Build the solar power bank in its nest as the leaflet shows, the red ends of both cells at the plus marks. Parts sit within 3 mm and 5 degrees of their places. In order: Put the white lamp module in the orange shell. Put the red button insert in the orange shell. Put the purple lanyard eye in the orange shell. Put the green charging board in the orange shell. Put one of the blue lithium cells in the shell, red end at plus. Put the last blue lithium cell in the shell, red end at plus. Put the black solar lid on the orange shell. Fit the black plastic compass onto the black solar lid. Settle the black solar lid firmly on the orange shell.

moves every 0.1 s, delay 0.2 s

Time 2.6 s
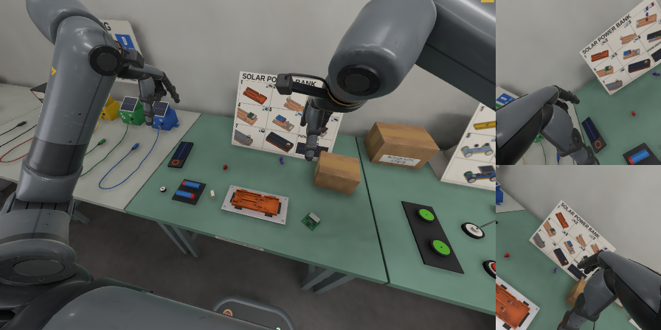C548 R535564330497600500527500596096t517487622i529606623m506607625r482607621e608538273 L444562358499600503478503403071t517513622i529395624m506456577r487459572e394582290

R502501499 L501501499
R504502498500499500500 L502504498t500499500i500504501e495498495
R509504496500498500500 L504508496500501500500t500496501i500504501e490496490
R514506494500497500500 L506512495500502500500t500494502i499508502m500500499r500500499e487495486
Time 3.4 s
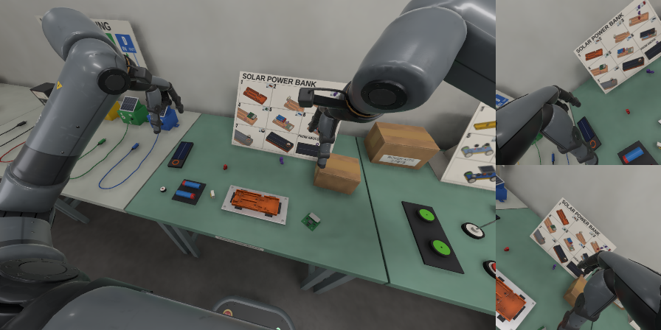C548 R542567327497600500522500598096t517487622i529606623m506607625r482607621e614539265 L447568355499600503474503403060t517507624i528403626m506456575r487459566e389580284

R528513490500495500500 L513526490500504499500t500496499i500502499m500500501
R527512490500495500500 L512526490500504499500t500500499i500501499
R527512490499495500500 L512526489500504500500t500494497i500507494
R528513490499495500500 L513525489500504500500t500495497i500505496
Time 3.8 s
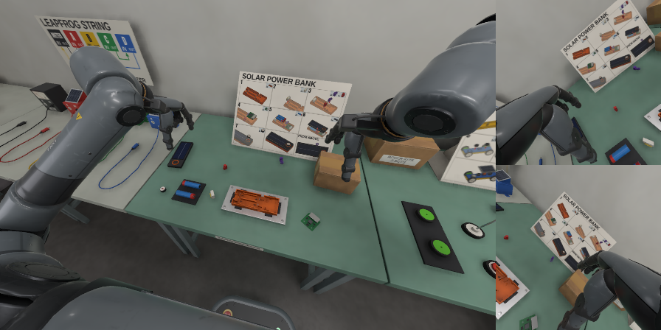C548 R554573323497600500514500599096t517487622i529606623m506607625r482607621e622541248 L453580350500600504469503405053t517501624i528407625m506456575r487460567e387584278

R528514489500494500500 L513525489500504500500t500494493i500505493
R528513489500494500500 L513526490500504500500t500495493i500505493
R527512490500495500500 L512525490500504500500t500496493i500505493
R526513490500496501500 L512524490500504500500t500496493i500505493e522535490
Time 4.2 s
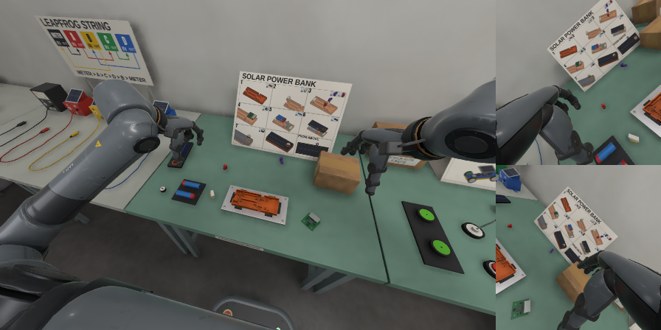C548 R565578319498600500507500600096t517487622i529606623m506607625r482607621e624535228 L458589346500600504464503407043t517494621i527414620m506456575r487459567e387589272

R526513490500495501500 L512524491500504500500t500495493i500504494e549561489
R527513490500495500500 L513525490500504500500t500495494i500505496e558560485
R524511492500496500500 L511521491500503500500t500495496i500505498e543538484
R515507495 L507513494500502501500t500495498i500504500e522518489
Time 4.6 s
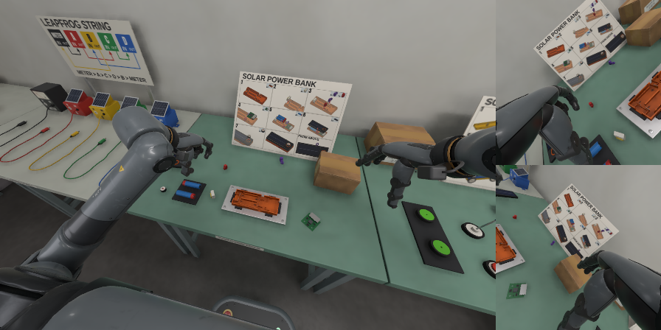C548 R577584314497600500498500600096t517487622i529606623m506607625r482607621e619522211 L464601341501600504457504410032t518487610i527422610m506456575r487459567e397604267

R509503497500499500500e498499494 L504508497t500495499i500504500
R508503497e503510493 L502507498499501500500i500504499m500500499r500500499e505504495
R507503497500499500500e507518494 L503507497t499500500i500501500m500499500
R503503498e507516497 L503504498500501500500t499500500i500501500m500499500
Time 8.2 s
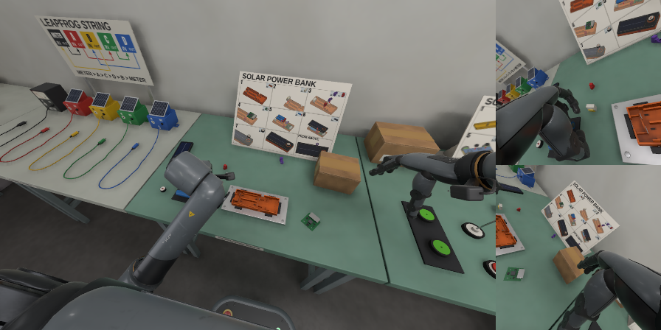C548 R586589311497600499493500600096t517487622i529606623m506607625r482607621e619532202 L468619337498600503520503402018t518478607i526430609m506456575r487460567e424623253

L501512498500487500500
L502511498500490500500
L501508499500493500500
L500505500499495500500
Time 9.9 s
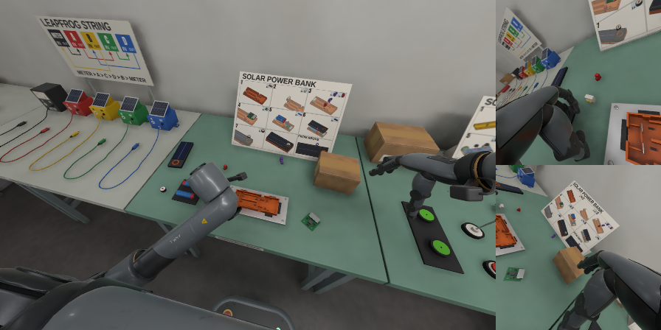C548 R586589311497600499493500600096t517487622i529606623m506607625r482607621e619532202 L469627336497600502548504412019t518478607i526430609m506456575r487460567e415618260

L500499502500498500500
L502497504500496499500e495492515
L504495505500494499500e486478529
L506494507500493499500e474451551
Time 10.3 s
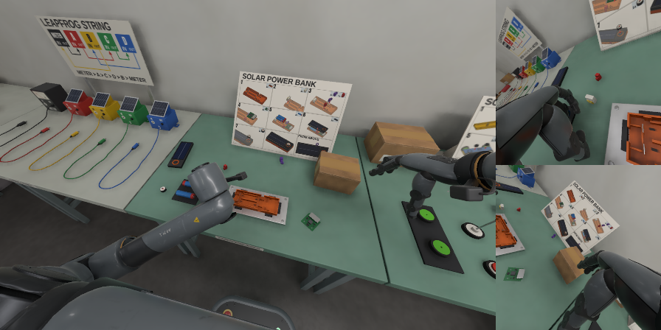C548 R586589311497600499493500600096t517487622i529606623m506607625r482607621e619532202 L468627337496600502549504413019t518478607i526430609m506456575r487460567e408612267

L502495508499489500500e472431561
L498496509499486501500e485437551
R500500500 L500496510499485500500e499451538
L502496511499485499500e506460531
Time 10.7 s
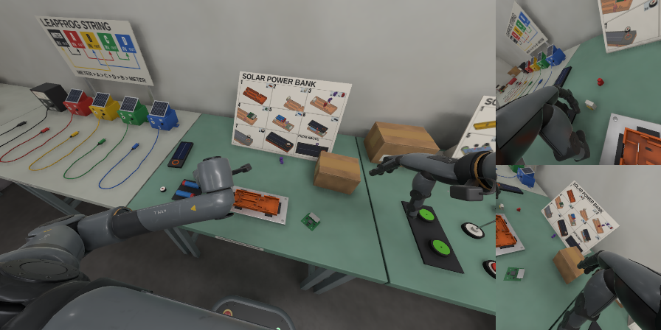C548 R586589311497600500493500600096t517487622i529606623m506607625r482607621e619532202 L470625339497600503557504418019t518478607i526430609m506456575r487460567e399593286

L502497511499485499500e509467527
L502499510500485500500e511473523
L503500510500485500500e513479519
L503501510500485500500e514482516
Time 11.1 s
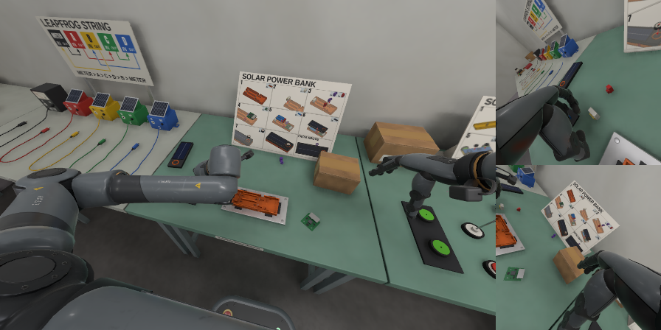C548 R586589311497600499493500600096t517487622i529606623m506607625r482607621e619532202 L469623345497600501576503435019t518478607i526430609m506456575r487460567e400575301

L503504509500486500500e513487514
L502504508500487500500e512490511
L501504507499488500500e510494508
L501504505500491500500
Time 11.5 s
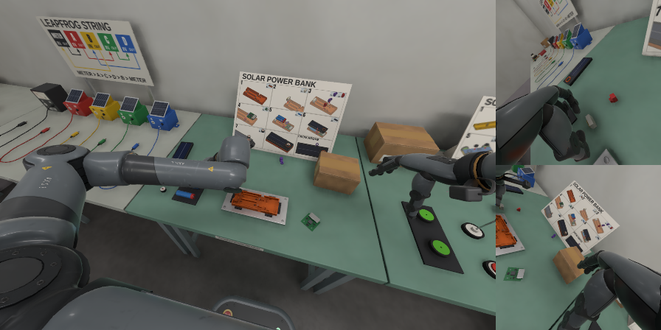C548 R586589311497600499493500600096t517487622i529606623m506607625r482607621e619532202 L470624349496600501588504453019t518478607i526430609m506456575r487460567e406568308

L501504503500494500500e505496504
L500502502500497500500
hold
hold
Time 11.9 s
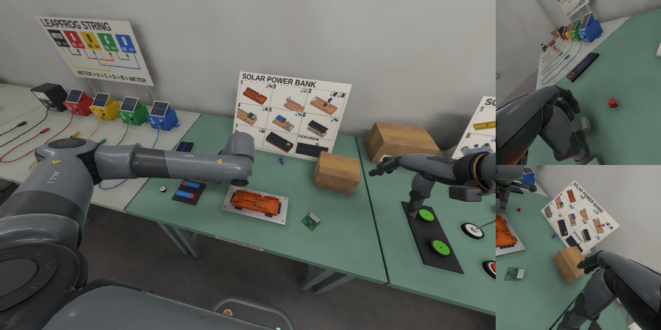C548 R586589311497600499493500600096t517487622i529606623m506607625r482607621e619532202 L470627351496600500594504466019t518478607i526430609m506456575r487460567e410566311

hold
hold
L500501500e500495502
L500503500
L500504500e501494502
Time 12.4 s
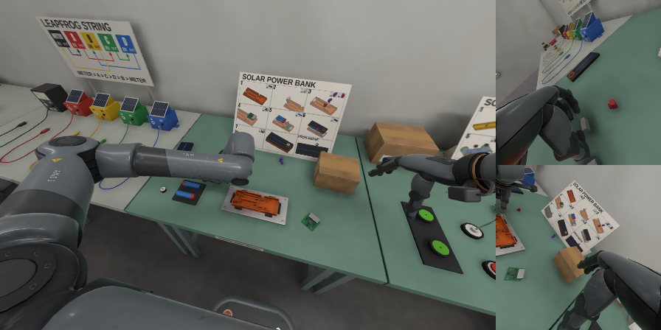C548 R586589311497600499493500600096t517487622i529606623m506607625r482607621e619532202 L470627351496600500594504467019t518478607i526430609m506456575r487460567e410566311

L500505500
L499506500e501496501
L499506500
L500505500
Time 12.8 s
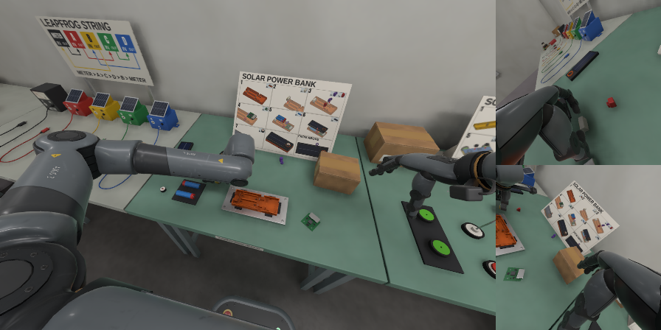C548 R586589311497600499493500600096t517487622i529606623m506607625r482607621e619532202 L470629351496600500594504467019t518478607i526430609m506456575r487460567e410563312

L500506500
L500504501
L499503500
hold
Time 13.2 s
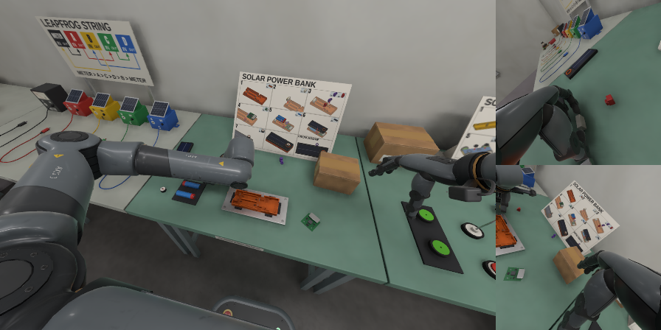C548 R586589311497600499493500600096t517487622i529606623m506607625r482607621e619532202 L470631352496600499594504467019t518478607i526430609m506456575r487460567e411564312

hold
L500500500
hold
Lt500498500i500503500
Lt500495500i500505500
Li500505500
Li500505500
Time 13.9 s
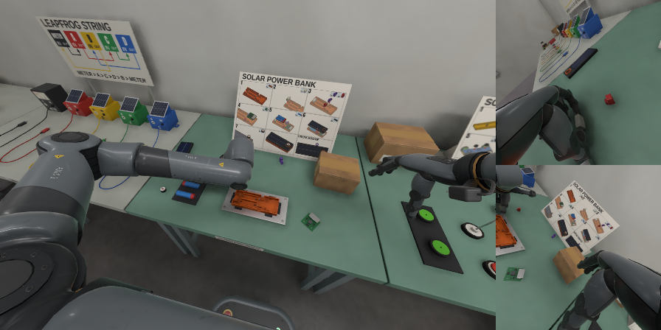C548 R586589311497600499493500600096t517487622i529606623m506607625r482607621e619532202 L470632352496600500594504467018t518478607i526430609m506456575r487460567e411564312

Lt500498500i500505500
Li500505500
Lt500501500i500501499m500500499r500500499
Lt500498499i500502498m500500497r500500497
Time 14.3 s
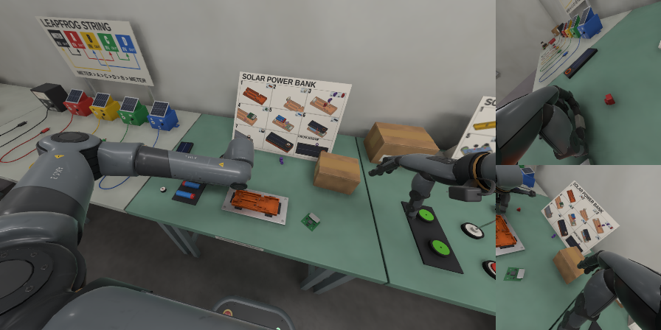C548 R586589311497600499493500600096t517487622i529606623m506607625r482607621e619532202 L470632352496600500594504467011t518473607i525436609m506456575r487460567e411564312

Lt501496498i500503497
Lm500500497r500500497
Lt500496499i499506498m500500497r500500497
Lm500500497r500500497
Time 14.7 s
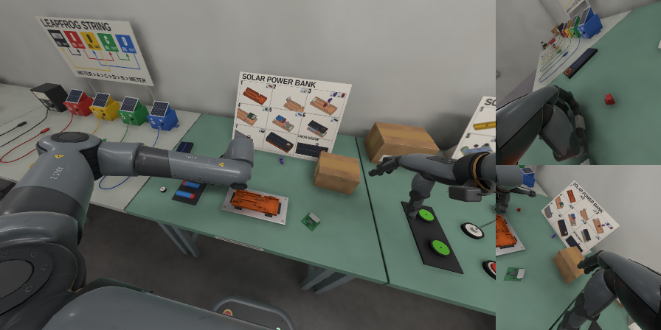C548 R586589311497600499493500600096t517487622i529606623m506607625r482607621e619532202 L470632352496600500594504467010t517473607i525437609m506456573r487460565e411564312

Lm500500497r500500497
Lt501496499m500500497r500500497
L500498500
L500495500m500500497r500499497
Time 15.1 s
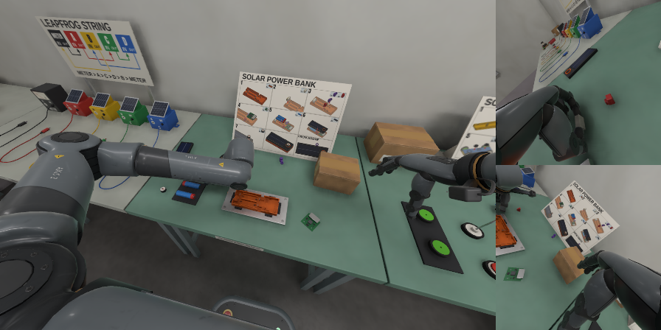C548 R586589311497600499493500600096t517487622i529606623m506607625r482607621e619532202 L470632352496600500594504467009t517472607i525437609m506456569r487460561e411564312

L500490500
L500487500m500500497e499488502
L501488499500501500500m500499498r500499499
L502490498500504500500e498486501
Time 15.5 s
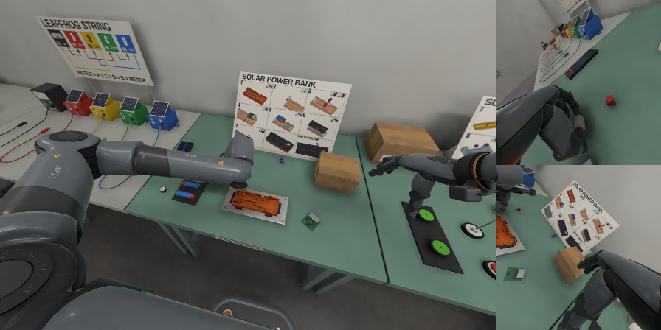C548 R586589311497600499493500600096t517487622i529606623m506607625r482607621e619532202 L470630351496600500594504467009t517472607i525437609m506456566r487459558e411563312

L503492496499508500500
L505494495500511500500
L506495493500513500500
L507495492500516500500
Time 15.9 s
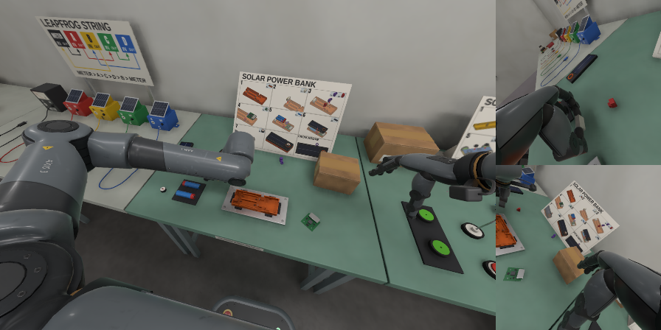C548 R586589311497600499493500600096t517487622i529606623m506607625r482607621e619532202 L470625351496600500593504463010t517472607i525437609m506455564r487458557e410557312

L508496492500518500500
L509496492500519499500
L509497491500519499500
L508498491500519500500e493492496
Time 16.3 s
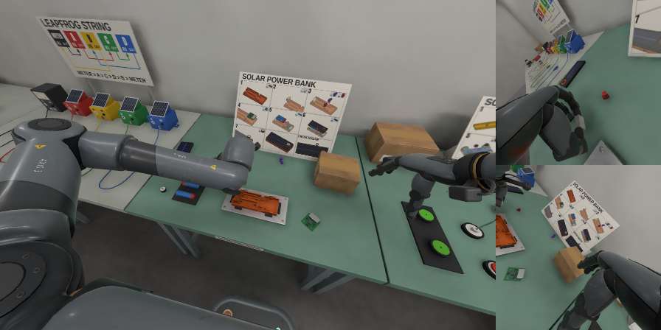C548 R586589311497600499493500600096t517487622i529606623m506607625r482607621e619532202 L474623347496600501581503441010t517472607i525437609m506455564r487458557e408556311

Re500502500 L508498491500518500500
L508499491500517500500
L507500491500516500500
L507499492500516500500
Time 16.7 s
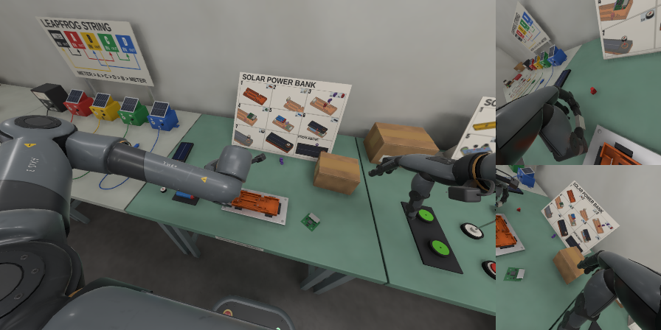C548 R586589311497600499493500600096t517487622i529606623m506607625r482607621e619532202 L479622344497600501563503423010t517472607i525437609m506455564r487458557e405554310

L507500492500515500500
L507501491500515499500
L507501491500515499500
L507500491500514500500e493506494
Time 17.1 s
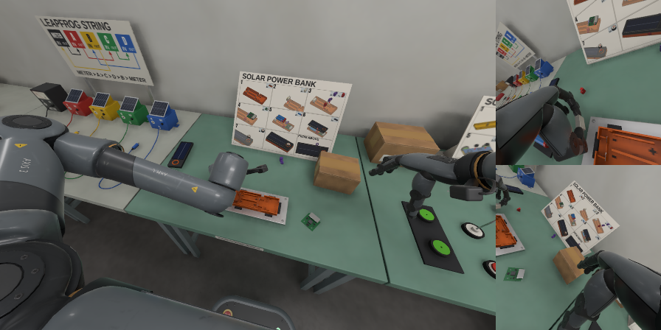C548 R586589311497600499493500600096t517487622i529606623m506607625r482607621e619532202 L483621339497600503540504408010t517472607i525437609m506455564r487458557e403552308

L508500491499515500500e489529488
L508500492499515499500e486554478
L506501493500514499500e488561473
L505501494501513500500e493552473
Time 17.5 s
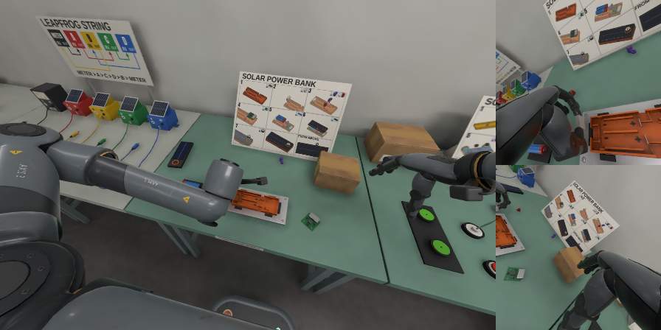C548 R586589311497600499493500600096t517487622i529606623m506607625r482607621e619532202 L487621334498600502518503402010t517472607i525437609m506455564r487458557e399557305

L504503495501512500500e496533480
L504505496501510500500
L503506497500507500500
L502505498500504500500
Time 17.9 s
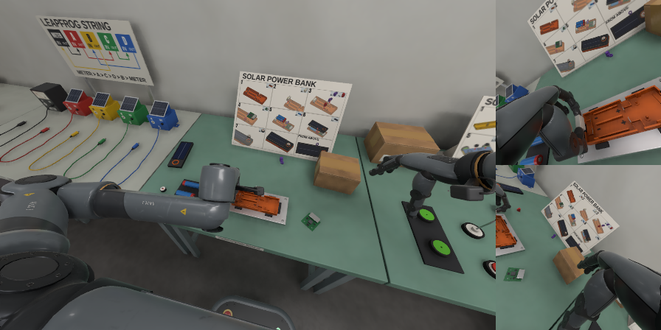C548 R586588311497600499493500600096t517487622i529606623m506607625r482607621e619532202 L490622331499600503498503400010t517472607i525437609m506455564r487458557e395578294

hold
hold
hold
L500501501500499500500
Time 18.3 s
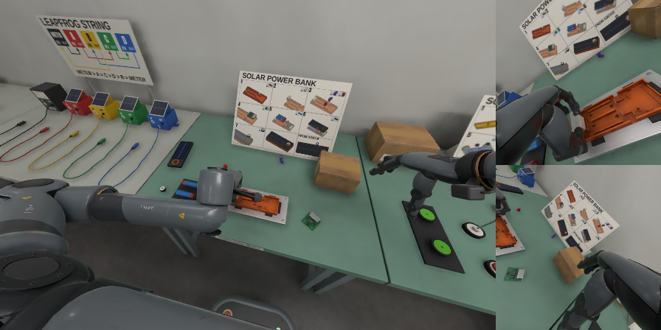C548 R586588311497600499493500600096t517487622i529606623m506607625r482607621e619532202 L491624330498600503491503400010t517472607i525437609m506455564r487458557e394578293

L500502501500497500500
L501502501500496500500
hold
L500501501
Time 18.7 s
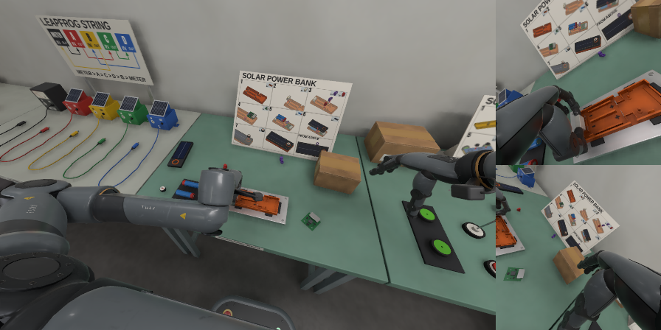C548 R586588311497600499493500600096t517487622i529606623m506607625r482607621e619532202 L491624330499600503493503400010t517472607i525437609m506455564r487458557e395579293

L500502500
L500502500
L500502500
hold
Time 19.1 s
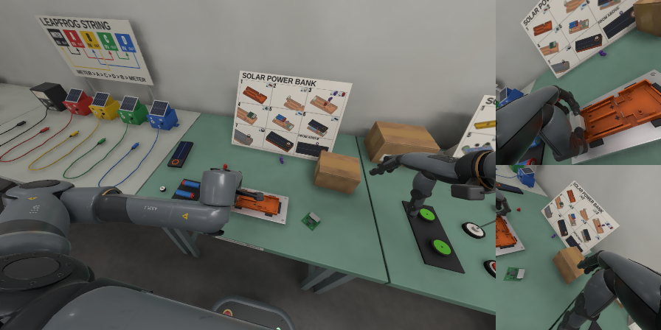C548 R586588311497600499493500600096t517487622i529606623m506607625r482607621e619532202 L491625331498600503495503400010t517472607i525437609m506455564r487458557e396580294

hold
hold
hold
L499500500
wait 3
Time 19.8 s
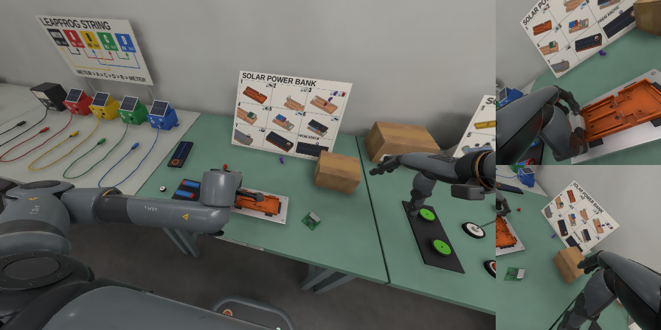C548 R586588311497600499493500600096t517487622i529606623m506607625r482607621e619532202 L491625331498600503495503400010t517472607i525437609m506455564r487458557e396580294

L500501500
L500502500
hold
L500501500
L500502500
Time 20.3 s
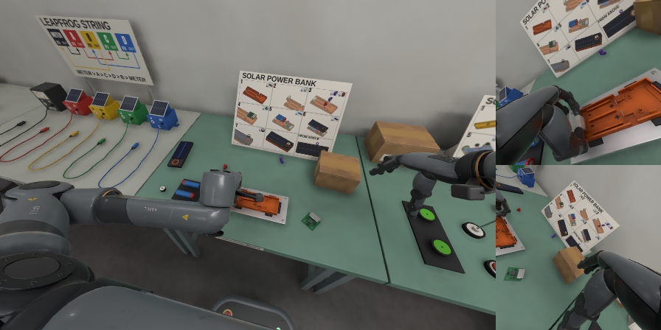C548 R586588311497600499493500600096t517487622i529606623m506607625r482607621e619532202 L491626331498600503495503400010t517472607i525437609m506455564r487458557e395580293

hold
L500501500
L500502500
hold
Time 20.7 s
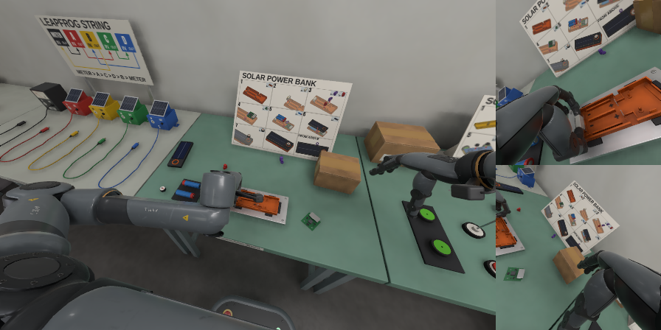C548 R586588311497600499493500600096t517487622i529606623m506607625r482607621e619532202 L491626331498600503495503400010t517472607i525437609m506455564r487458557e395580293

L500499500
hold
hold
hold
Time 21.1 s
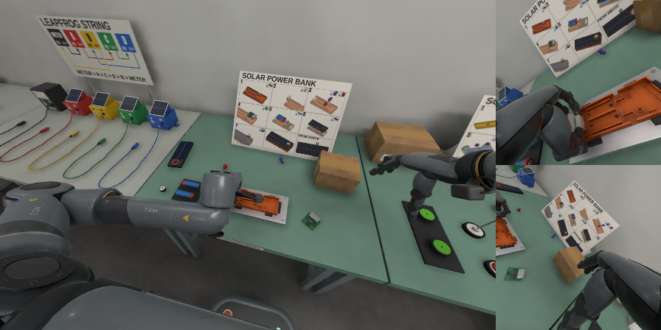C548 R586588311497600499493500600096t517487622i529606623m506607625r482607621e619532202 L491627331498600503495503400009t517472607i525437609m506455564r487458557e395580293

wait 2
Lt502497498i500504498
Lt501499500i500501500
Lt500501500i500499500
Lt499502500i500499500
Lt499503500i500498499
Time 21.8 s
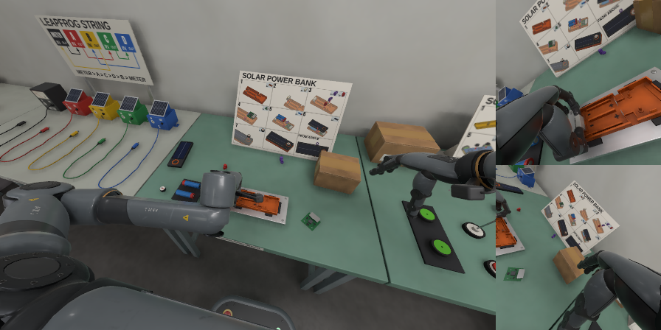C548 R586588311497600499493500600096t517487622i529606623m506607625r482607621e619532202 L491626331498600503495503400009t518472607i525437609m506455564r487458557e395580293

Lt500503501i500498500
Lt500503500i500497500
Lt500501500i500497500m500501502r500501502
hold
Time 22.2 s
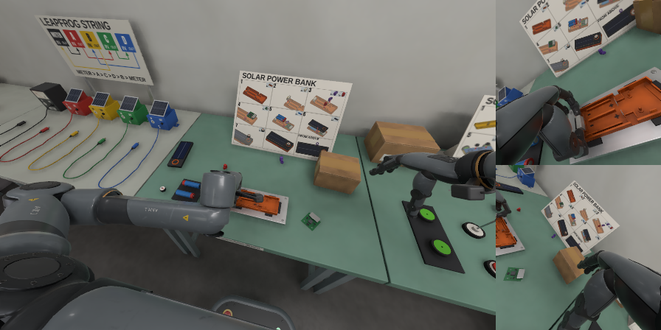C548 R586588311497600499493500600096t517487622i529606623m506607625r482607621e619532202 L491626331498600503495503400014t517475608i526435609m506455564r487458557e395580293

L499500500
Li500499500m500500501
hold
L500499500
